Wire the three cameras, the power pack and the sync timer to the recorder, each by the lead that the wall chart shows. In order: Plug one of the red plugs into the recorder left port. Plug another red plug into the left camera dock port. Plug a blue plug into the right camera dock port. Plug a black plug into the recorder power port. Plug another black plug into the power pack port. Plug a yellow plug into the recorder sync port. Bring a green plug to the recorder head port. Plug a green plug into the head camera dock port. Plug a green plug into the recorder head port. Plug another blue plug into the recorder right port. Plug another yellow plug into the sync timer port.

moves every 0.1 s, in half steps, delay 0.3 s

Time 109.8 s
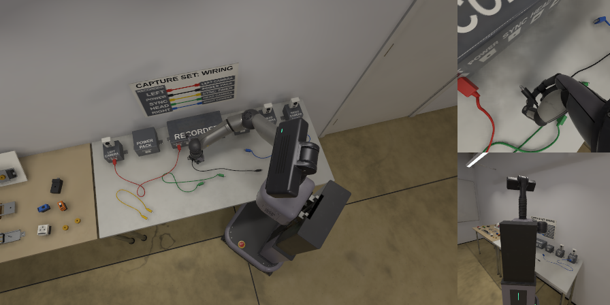C568 R457864390434573482573568509000t517530589i515548591m505538553r492536547e530785404

R495504531513496501500
R490508551518492504500
R486510564521490504500
R484508563518490504500
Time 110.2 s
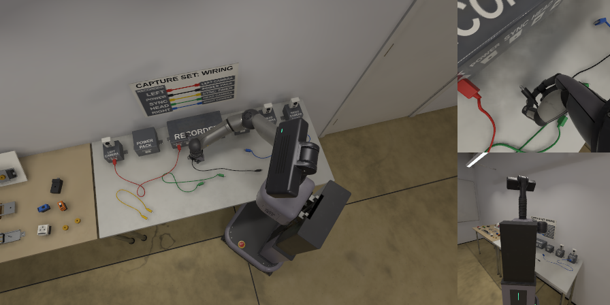C568 R456864392434573483572568512000t517530589i515548591m505538553r492536547e529785404

R486504555514494503500
R491502538
R495500526
hold
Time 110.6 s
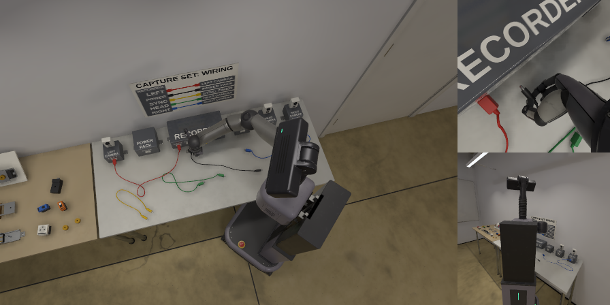C568 R454865403433573487570568523000t517530589i515548591m505538553r492536547e528785403

hold
hold
Rt500516491
hold
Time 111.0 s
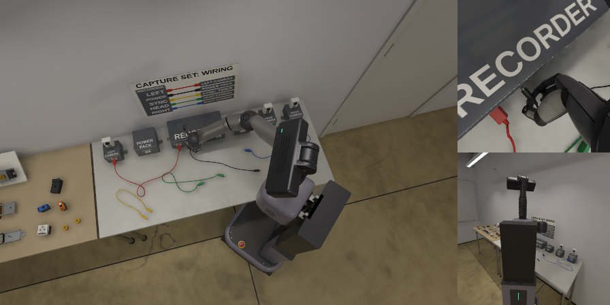C568 R453865406433573488570568524000t517530589i515548591m505538553r492536547e528786403

hold
hold
hold
hold
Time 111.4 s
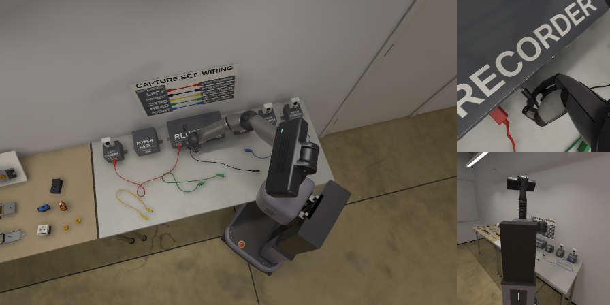C568 R453865406433573488570568524000t516530589i515548591m505538553r492536547e528786403

R499500499
hold
R499502499
R500500500
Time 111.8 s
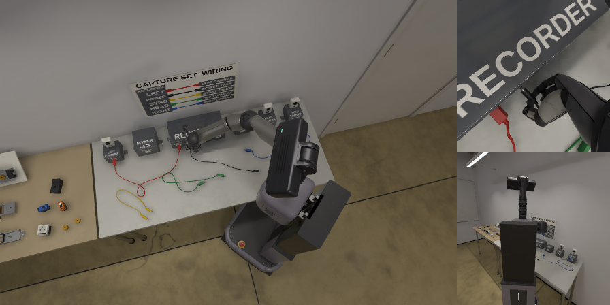C568 R453865406433573488570568524000t516530589i515548591m505538553r492536547e528786403

R499500504
R499498507
R497498509
R496496510
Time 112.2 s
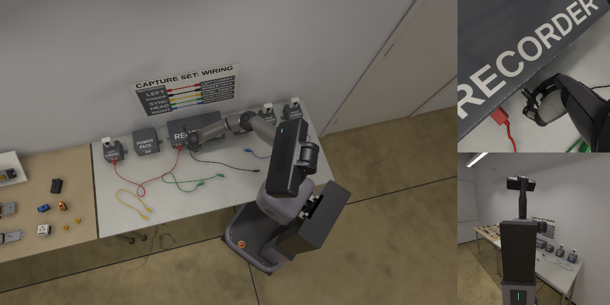C568 R453866407433573488570568524000t516530589i515548591m505538553r492536547e528786402

hold
hold
hold
R496498510
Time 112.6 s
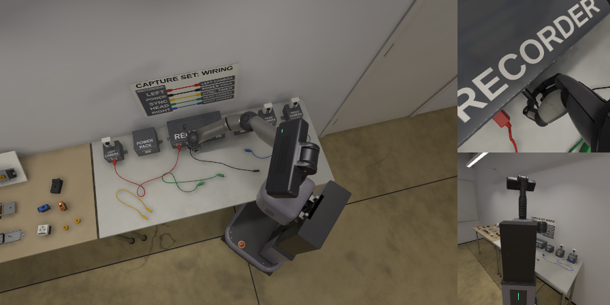C568 R452866408433573488570568524000t515530589i515548591m505538553r492536547e528786402

R493498516
R492496520
R491496521
R491494521
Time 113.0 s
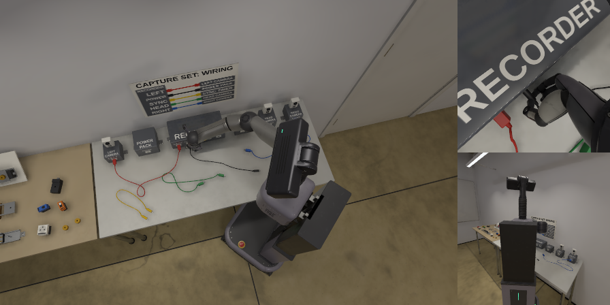C568 R452866408433573488570568524000t515530589i515548591m505538553r492536547e528786402

hold
hold
R493496513501498501500
hold
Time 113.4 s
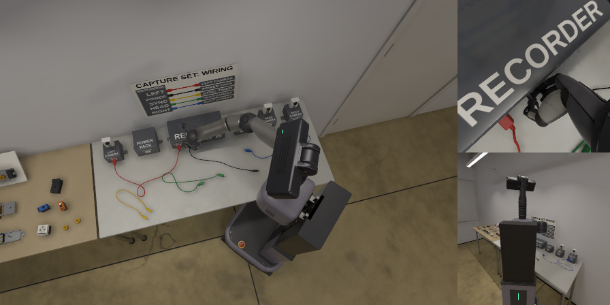C568 R451866409433573488570568524000t514530589i515548591m505538553r492536547e527787401

hold
hold
R497496506
R500496500
R503498494
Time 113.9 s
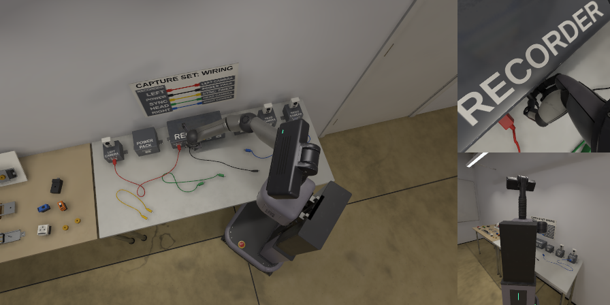C568 R451866409433573488569568524000t514530589i515548591m505538553r492536547e527787401

R503498491
hold
hold
hold
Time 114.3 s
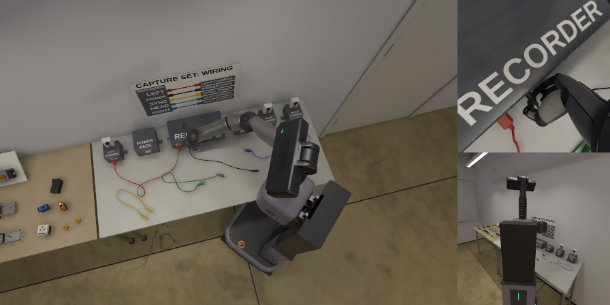C568 R452866409433573488569568524000t515530589i515548591m505538553r492536547e528786402

Rt501512494i503487492
Rt500504498i501495497
Rt500499500i500501500
Rt500498500i500502500
Rt500497500i500503500
Rt499496500i499503499
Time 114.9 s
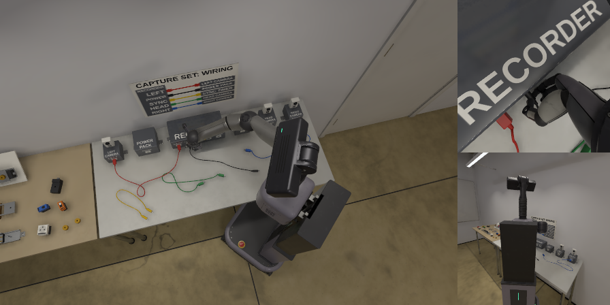C568 R452866409433573488569568524001t516530590i515549591m505538553r492536547e528786402

Rt499494501i499507500m500499504r500499503
Ri499505501m500499506r500498505
Rt499498501m500499506r500498506
Rt499499500m500500505r500499505
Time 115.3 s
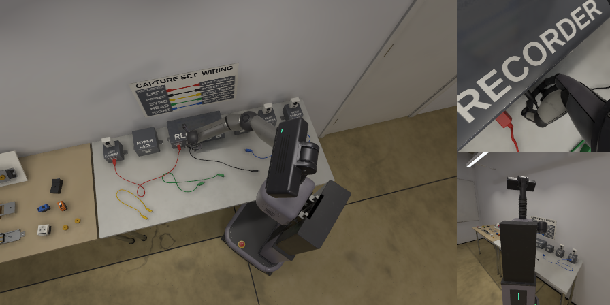C568 R452866408433573488569568525007t516526590i515552591m505537553r492536547e528786402

R503496500
R510486501m500500502
R520472502
R528454491501502496500m500500501
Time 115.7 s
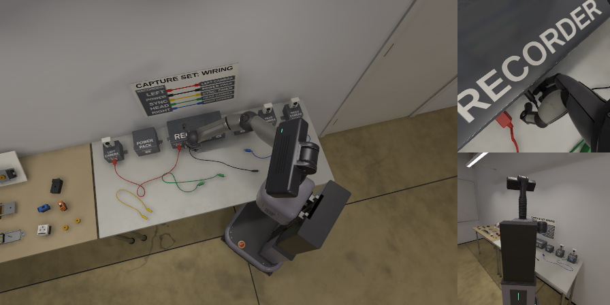C568 R452866408433573488569568525012t515522590i514557592m505536561r492533554e528786402

R535440470501502493500
R535430437503502486500
R533428413504502482500e494456506
R528438410507502481500e487468496
